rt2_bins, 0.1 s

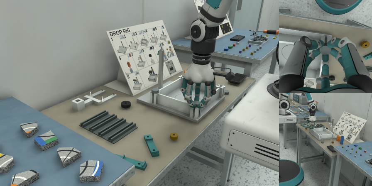R 355 -93 73, 0 0 -100, 72 70 0, 24, tips 0 -20 145, 18 -6 145, 11 16 146, -12 16 145, -19 -7 145. Base. Camera 36 642 471, 56 -71 -42, -79 -62 0

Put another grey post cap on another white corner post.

0 128 128 130 128 128 128 241 128 128 128 128 128 128 128 128 128 128 128 128 128 128 128 128 128 128
